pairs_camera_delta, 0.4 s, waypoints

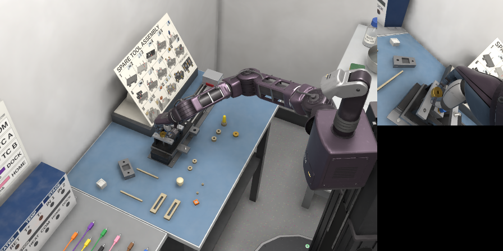R -101 32 1835, -1 65 76, -89 -36 30, 11, tips 12 23 105, 13 55 105, 5 38 53, -9 36 47, -18 35 42. Base. Camera 2391, -2 -66 -75

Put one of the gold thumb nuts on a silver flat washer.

position x=+0 y=+4 z=+5 grip=-11 thumb thumb_x=+1 thumb_y=+9 thumb_z=-2 index index_x=+1 index_y=-9 index_z=-2 middle middle_x=+0 middle_y=+0 middle_z=+0 ring ring_x=+0 ring_y=+0 ring_z=+0 little little_x=+0 little_y=+0 little_z=+0 | base forward=+0 left=+0 turn_left=+0.0
